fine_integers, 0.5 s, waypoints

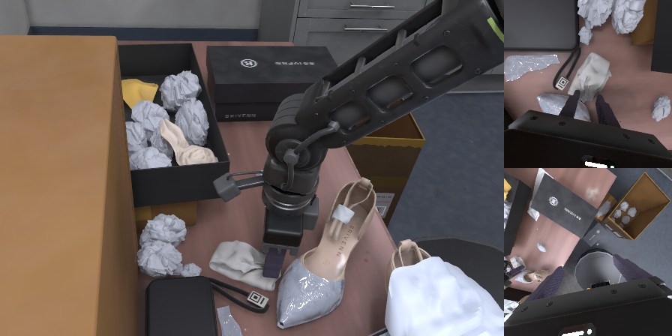R 462 22 376, 0 0 -100, 0 -100 0, 110. L 400 486 33, 5 -9 -99, 50 -86 11, 37. Camera 220 899 600, 37 -65 -66, -82 -57 10
46198,2236,37581,31397,12,-33,11000,40009,48634,3296,29313,7947,427,3728

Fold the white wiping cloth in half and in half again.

46177,2233,37590,31408,12,-14,11000,39989,48624,2020,29315,7940,433,3728
